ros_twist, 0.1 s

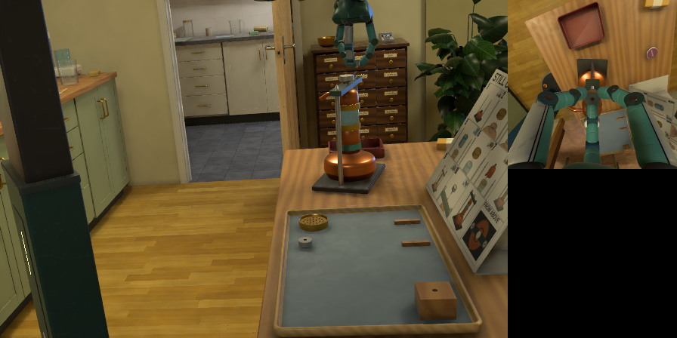R 649 -54 282, 0 0 -100, 12 -99 0, 20, tips 0 -18 152, 16 9 152, -15 9 152. Base. Camera -284 -1184 484, 46 83 -30, 86 -50 -9

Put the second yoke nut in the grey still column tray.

twist: {linear: {x: -0.028, y: -0.030, z: 0.018}, angular: {x: 0.00, y: 0.00, z: -0.47}}
gripper: {position: 0.005}
thumb: {thumb_x: 0.000, thumb_y: 0.000, thumb_z: 0.000}
index: {index_x: 0.000, index_y: 0.000, index_z: 0.000}
middle: {middle_x: 0.000, middle_y: 0.000, middle_z: 0.000}
cmd_vel: {linear: {x: 0.000, y: 0.000}, angular: {z: 0.00}}
